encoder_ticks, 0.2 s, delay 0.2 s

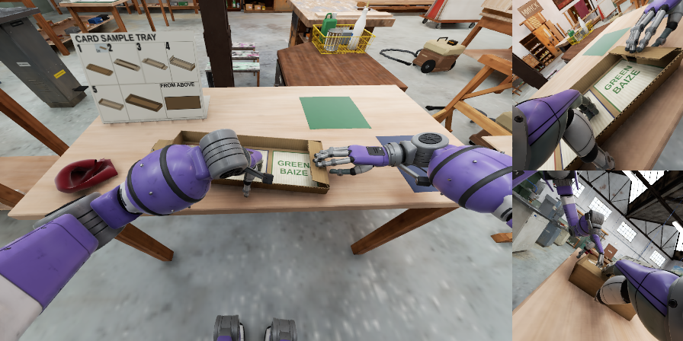R joints 75 56 -58 71 142 -72 -97, 499 -224 854, 4 52 -85, 6 85 52, 50, tips 15 62 114, 23 125 114, 7 128 117, -14 124 115. L joints 71 29 -59 122 27 -92 52, 462 27 859, -4 1 -100, -96 27 4, 81, tips 15 1 124, 21 -94 125, 4 -95 125, -13 -95 122. Torso joints 400. Base. Camera 170 4 1274, 62 3 -78, 4 -100 0
2901,2689,1385,2854,3662,1228,940,50,15,62,114,23,125,114,7,128,117,-14,124,115,2860,2380,1382,3433,2355,1000,2638,81,15,1,124,21,-94,125,4,-95,125,-13,-95,122,400,0,0,2048

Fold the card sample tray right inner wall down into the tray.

2905,2687,1377,2851,3645,1231,946,34,15,62,114,23,120,117,7,120,121,-15,116,119,2859,2377,1381,3417,2368,1001,2633,82,15,1,124,22,-95,125,4,-97,127,-13,-95,122,400,0,0,2048
